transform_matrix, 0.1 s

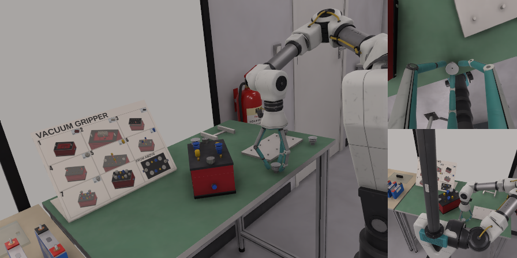R 367 -65 26, 0 0 -100, -76 -65 0, 36, tips 0 -24 199, 21 12 200, -21 12 200. Base. Camera -188 721 517, 74 -59 -33, -66 -74 -13
matrix: 0.653 -0.757 -0.003 0.367 -0.757 -0.653 0.004 -0.065 -0.005 0.000 -1.000 0.026; gripper: 0.036; thumb: 0.000 -0.024 0.199; index: 0.021 0.012 0.200; middle: -0.021 0.012 0.200
base: 0.000 0.000 0.000

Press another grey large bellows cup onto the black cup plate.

matrix: 0.653 -0.758 -0.003 0.367 -0.758 -0.653 0.004 -0.065 -0.005 0.000 -1.000 0.026; gripper: 0.027; thumb: 0.000 -0.020 0.199; index: 0.016 0.009 0.200; middle: -0.017 0.009 0.200
